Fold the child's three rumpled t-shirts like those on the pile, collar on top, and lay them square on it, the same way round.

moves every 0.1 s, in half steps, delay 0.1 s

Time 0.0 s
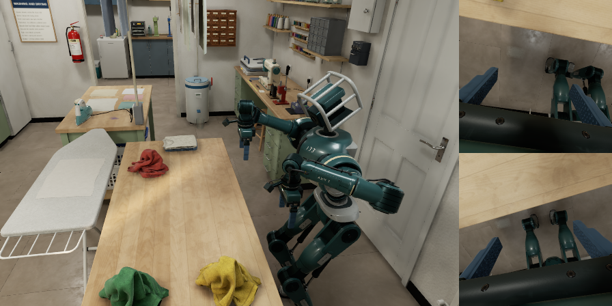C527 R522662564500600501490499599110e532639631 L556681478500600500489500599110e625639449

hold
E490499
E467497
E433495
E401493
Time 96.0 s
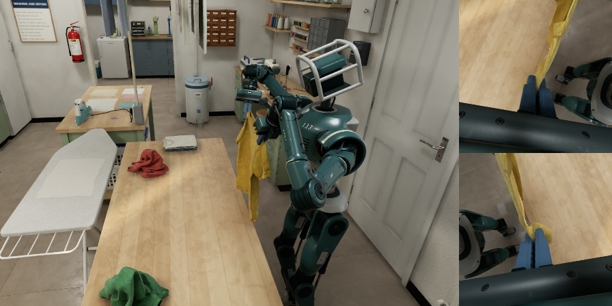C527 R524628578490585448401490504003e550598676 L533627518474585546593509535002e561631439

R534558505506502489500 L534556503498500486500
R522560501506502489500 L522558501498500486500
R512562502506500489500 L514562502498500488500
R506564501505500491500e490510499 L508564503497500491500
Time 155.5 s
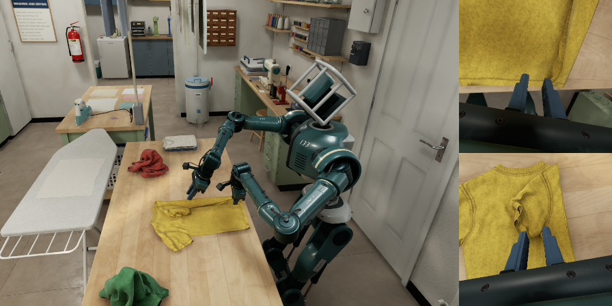C527 R462705542454588508483482597022e511639607 L511707535491593536484463592022e552672452

R543484575483502477500 L481478412478498501500e515466470
R550486570481504477500 L481480414480498501500
R555488567481502479500 L476480416481500503500
R559494564485500480500 L470486417485500504500
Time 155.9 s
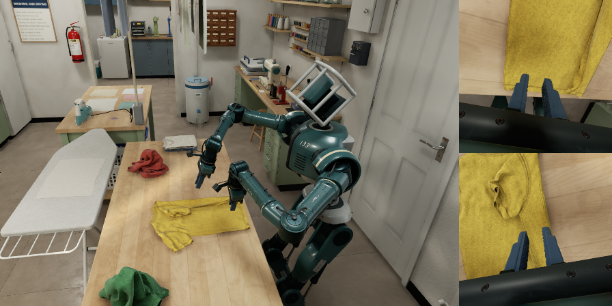C527 R471700557468595496483498599022e512636630 L508702517491597521484477596022e555665446

R560496560487498480500 L462486419487498506500
R560498556487496480500 L457488423489498506500
R559500553487496482500 L453490424489500506500
R555500551487498482500 L449492426489500506500
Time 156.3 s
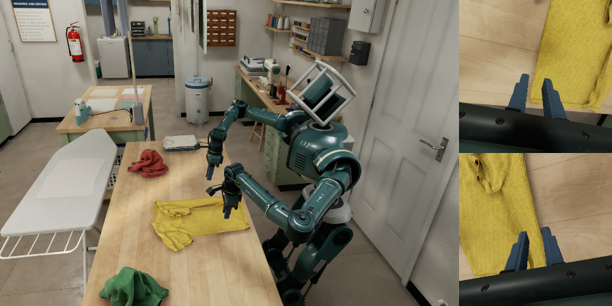C527 R483699570481597486482511598022e518638649 L500699499487598512484486598022e560662442

R552498546487498482500 L444494429489498504500
R550498544487498482500e542508557 L441494433489498504500
R552496544487498482500 L437494436489500506500e487484508
R552496544488498484500 L437496438489500506500
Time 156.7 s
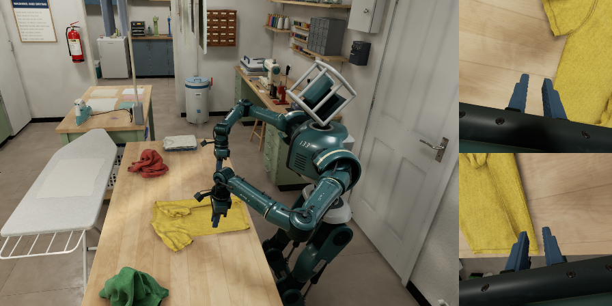C527 R494698580494597476483523596022e527641663 L489697484484599504484493598022e559660441

R547498535490498486500 L445496449491498505500
R538500528494498489500 L456500459493498505500
R528500518495498493500 L470500473495500503500
R517500511497500495500 L482500485
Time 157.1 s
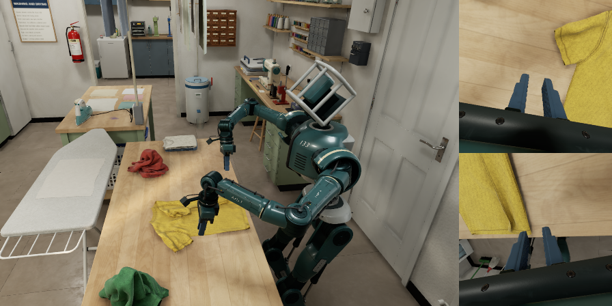C527 R504697588504595468484532593022e536643673 L477696472481598498483499599022e556657444

L493500495498500502500
R502502502
L500500500
R500500500
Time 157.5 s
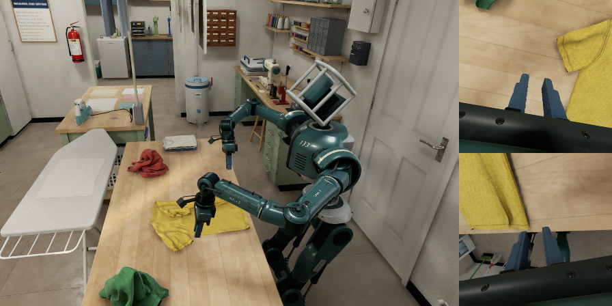C527 R506697590506594467485534593022e538643675 L475697470480598496483500599022e555657445

R500500498500500500504 L500500500500500500506
R501504496502500500500 L498502502
R501510492504500501500
R502520486508500501500 L495504503
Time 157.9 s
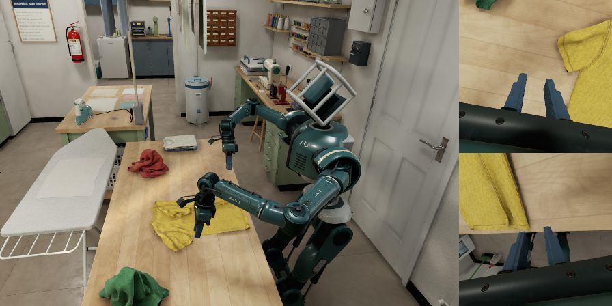C527 R506698589506594467485533593026e537643674 L475697470480598496483500599028e555657445

R503530480512500502500 L495506503
R501542470516500502500 L493508507
R500550462520500503500 L489510508500500502500
R502554460522500503500 L487514508
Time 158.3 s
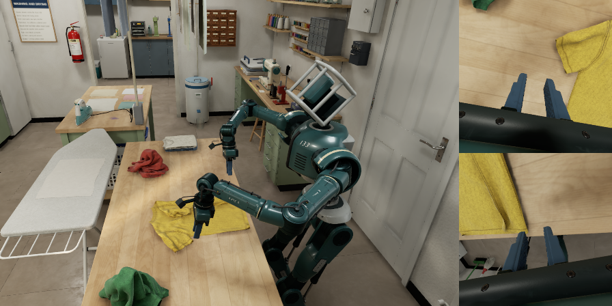C527 R507704585504597475484525596026e531644669 L474698471480598496483500599028e554658446

R502552460522500503500 L487516508
R502548460522500503500e451500424 L486514510
R502546460522500503500 L484514510502500502500e490502511
R502546460518500503500e462510428 L483516508
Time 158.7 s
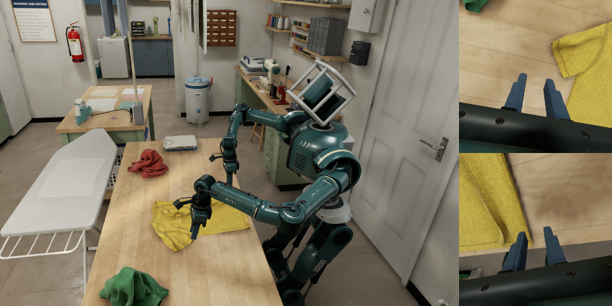C527 R507715577502600491484509598026e520645654 L471701473479598496483500599028e552659448

R506546458512500504500 L481516507
R509540453 L480522509
R508522445 L476514509
R513512439 L480516511500500502500
